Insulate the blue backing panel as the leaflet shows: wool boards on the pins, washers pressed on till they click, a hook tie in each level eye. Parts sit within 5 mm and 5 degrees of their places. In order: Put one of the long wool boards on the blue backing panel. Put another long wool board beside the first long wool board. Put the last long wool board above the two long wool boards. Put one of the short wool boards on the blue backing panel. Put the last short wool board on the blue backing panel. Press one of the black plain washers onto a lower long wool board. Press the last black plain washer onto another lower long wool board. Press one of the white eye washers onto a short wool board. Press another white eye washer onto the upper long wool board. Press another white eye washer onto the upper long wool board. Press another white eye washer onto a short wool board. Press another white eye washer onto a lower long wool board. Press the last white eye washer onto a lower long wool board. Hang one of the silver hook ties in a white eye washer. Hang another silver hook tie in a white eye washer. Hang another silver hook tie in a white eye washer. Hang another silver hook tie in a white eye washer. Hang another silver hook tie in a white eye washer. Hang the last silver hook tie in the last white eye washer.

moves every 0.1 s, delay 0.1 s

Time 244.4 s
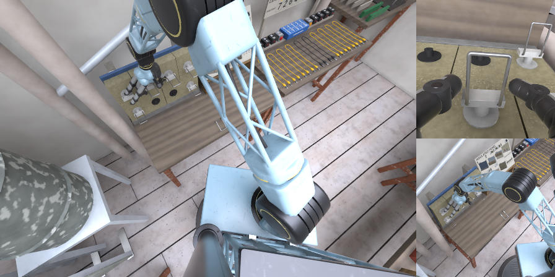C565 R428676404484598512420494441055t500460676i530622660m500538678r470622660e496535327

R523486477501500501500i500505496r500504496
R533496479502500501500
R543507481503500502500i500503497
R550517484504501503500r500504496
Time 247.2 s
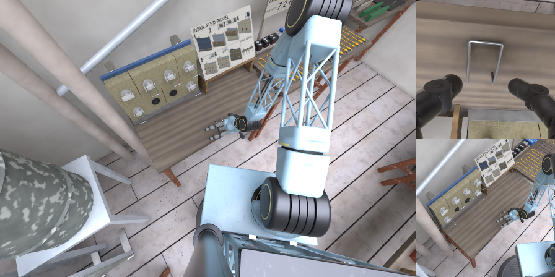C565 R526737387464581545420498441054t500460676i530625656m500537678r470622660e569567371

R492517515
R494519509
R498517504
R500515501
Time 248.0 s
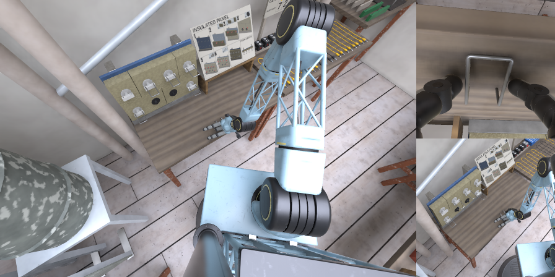C565 R522747392464581546419498441054t500460676i530625656m500537678r470622660e567578376

Rt500505500m500495500
hold
Rt500505500m500495500
Rt500501500m500499500
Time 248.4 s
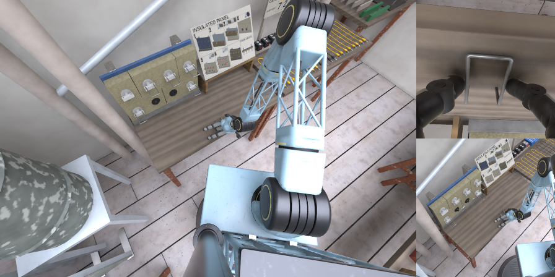C565 R523746392464581546419498441047t500464676i530625656m500534678r470621660e567578376

Rt500503499i500498502m500494498r500503497
Rt500506498i500493506m500489497r500499501
Rt500509498m500486496r500495504
Ri500492506m500487497r500492506
Ri500492506m500487497r500492506
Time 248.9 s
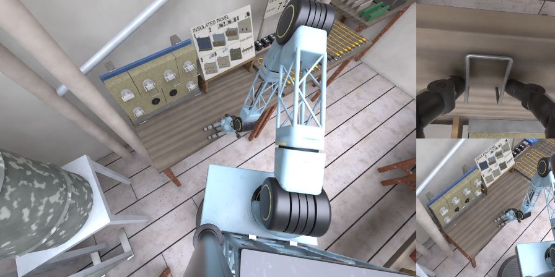C565 R523746392464581546419498441044t500465675i530620661m500532678r470619662e567578376

Ri500492506r500492506
Ri500492505r500492505
Ri500492505r500495503
Ri500492505
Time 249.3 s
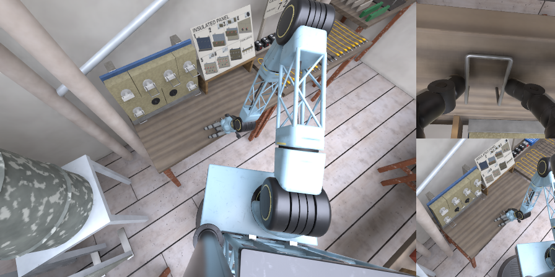C565 R523746392464581546419498441044t500465676i530612667m500532677r470609669e567578376

R500492500i500492505r500496502
R499479500i500492505r500495503
R493465499500500500500i500492505r500495503
R482456497498499499500i500493504r500496502
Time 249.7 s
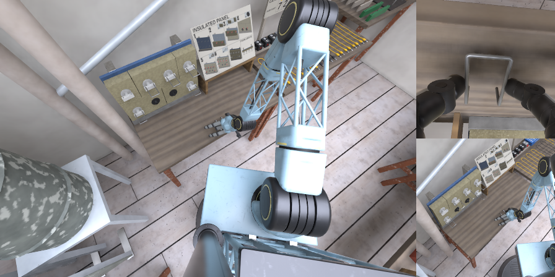C565 R522743392464581546419498441044t500465676i530604672m500532677r470604672e567574374

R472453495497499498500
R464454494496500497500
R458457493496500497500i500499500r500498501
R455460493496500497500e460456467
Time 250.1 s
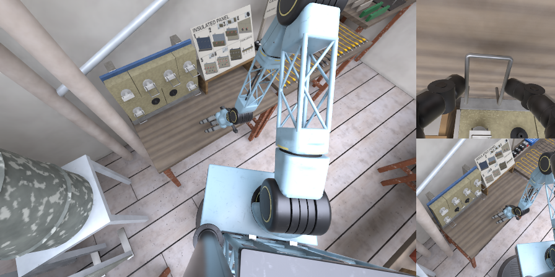C565 R513725390466583543419498441044t500465676i530597676m500532677r470600674e557553364

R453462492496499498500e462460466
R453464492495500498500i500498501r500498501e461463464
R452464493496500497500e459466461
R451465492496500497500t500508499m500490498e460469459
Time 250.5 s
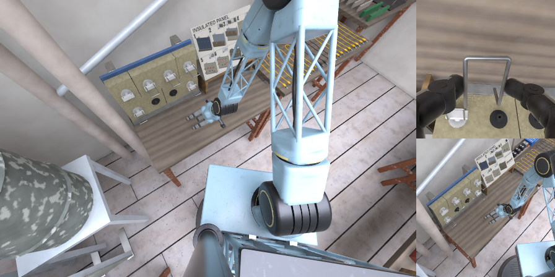C565 R494710387468587539420497441035t500468675i530596676m500526676r470598675e540537350

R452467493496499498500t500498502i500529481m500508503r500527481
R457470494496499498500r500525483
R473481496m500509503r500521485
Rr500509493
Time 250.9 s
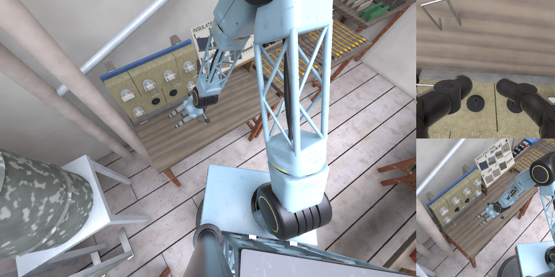C565 R476696384471590534420496440031t500471675i530616664m500525677r470615664e526526335

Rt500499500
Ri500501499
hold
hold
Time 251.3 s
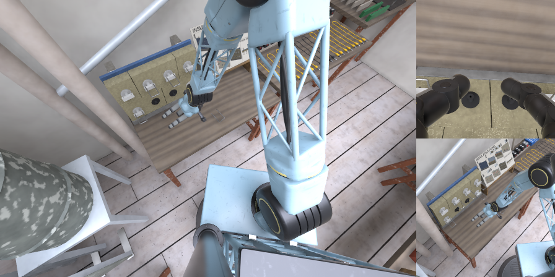C565 R473695383472590533420496440036t500469676i530624658m500529678r470624657e524525332

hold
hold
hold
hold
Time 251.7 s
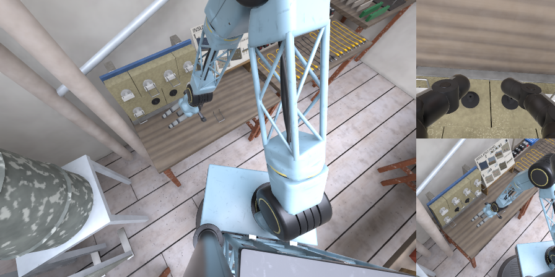C565 R473695383472590533420497440036t500469676i530624657m500529678r470624657e524525332

hold
R509505505498500499500
R519511511495501498500t500496500m500504500
R527516516490501497500t500493500m500507500
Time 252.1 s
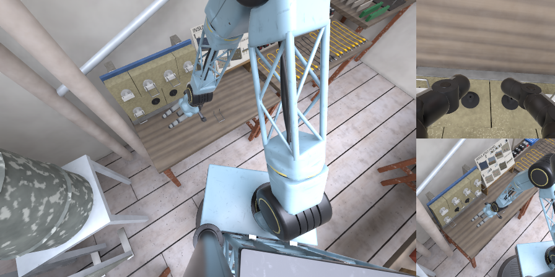C565 R474695384472590532420497440036t500469676i530624657m500529678r470624657e525525333

R529518517486502495500t500491500m500509500
R530518519484502493500
R530519519483502493500
R531520520483503493500
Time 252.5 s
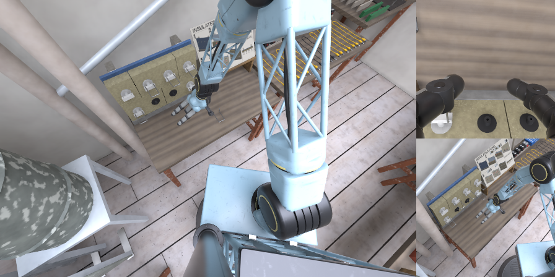C565 R485702390479596517418492443052t500462676i530624657m500537678r470624657e530530341

R532520520483503492500
R530520520483503491500e493529525
R529520520484502491500e491533526
R530522520484502491500e491537527
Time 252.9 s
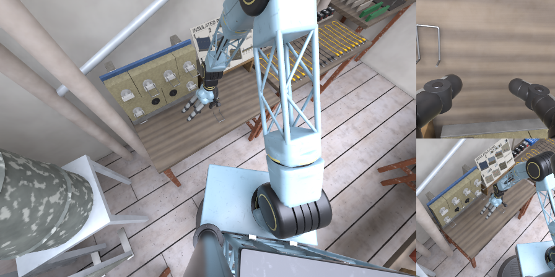C565 R498710398489599494415488448055t500460676i530624657m500538678r470624657e531541352

R530523520484503491500e492541528
R528524520484503491500
R527524520484502490500
R524526519485502491500
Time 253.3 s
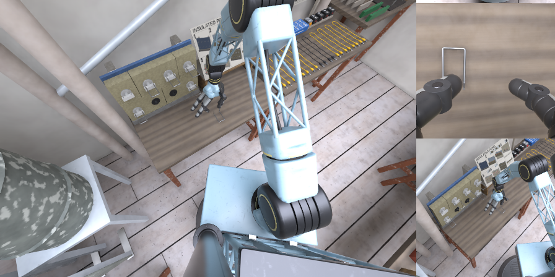C565 R510719406500596472412487454055t500460676i530624657m500538678r470624657e528557363

R521527519487502491500
R514525515491501494500
R506521511495500496500
R501512506
